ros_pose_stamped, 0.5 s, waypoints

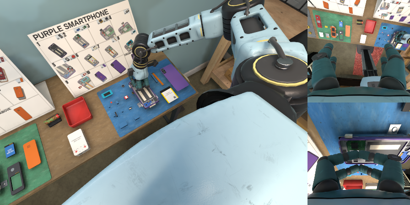R 444 -231 866, 3 21 -98, -99 14 0, 0, tips 19 -6 108, 19 6 108, -19 6 109, -19 -5 109. L 508 172 1317, 0 0 -100, 0 -100 0, 112, tips 19 66 131, 19 -66 131, -19 -66 131, -19 66 131. Base. Head -40 64. Camera 102 -44 1461, 33 -28 -90, -65 -76 0
right_pose: {position: {x: 0.4438, y: -0.2309, z: 0.8659}, orientation: {x: -0.652, y: 0.751, z: 0.069, w: 0.078}}
right_gripper: {position: 0.0000}
right_thumb: {thumb_x: 0.0186, thumb_y: -0.0060, thumb_z: 0.1082}
right_index: {index_x: 0.0186, index_y: 0.0060, index_z: 0.1081}
right_middle: {middle_x: -0.0186, middle_y: 0.0061, middle_z: 0.1086}
right_ring: {ring_x: -0.0186, ring_y: -0.0055, ring_z: 0.1087}
left_pose: {position: {x: 0.5083, y: 0.1723, z: 1.3168}, orientation: {x: -1.000, y: 0.000, z: 0.001, w: 0.001}}
left_gripper: {position: 0.1117}
left_thumb: {thumb_x: 0.0186, thumb_y: 0.0661, thumb_z: 0.1310}
left_index: {index_x: 0.0186, index_y: -0.0661, index_z: 0.1310}
left_middle: {middle_x: -0.0186, middle_y: -0.0661, middle_z: 0.1310}
left_ring: {ring_x: -0.0186, ring_y: 0.0661, ring_z: 0.1310}
base: {forward: 0.0000, left: 0.0000, turn_left: 0.000}
head: {pan: -0.705, tilt: 1.116}

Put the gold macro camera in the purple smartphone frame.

right_pose: {position: {x: 0.4387, y: -0.2246, z: 0.8865}, orientation: {x: -0.684, y: 0.721, z: 0.098, w: 0.058}}
right_thumb: {thumb_x: 0.0186, thumb_y: -0.0089, thumb_z: 0.1102}
right_index: {index_x: 0.0186, index_y: 0.0080, index_z: 0.1091}
right_middle: {middle_x: -0.0186, middle_y: 0.0071, middle_z: 0.1096}
right_ring: {ring_x: -0.0186, ring_y: -0.0065, ring_z: 0.1097}
left_pose: {position: {x: 0.5083, y: 0.1723, z: 1.3168}, orientation: {x: -1.000, y: 0.000, z: 0.000, w: 0.000}}
base: {forward: 0.0002, left: -0.0001, turn_left: 0.000}
head: {pan: -0.704, tilt: 1.115}
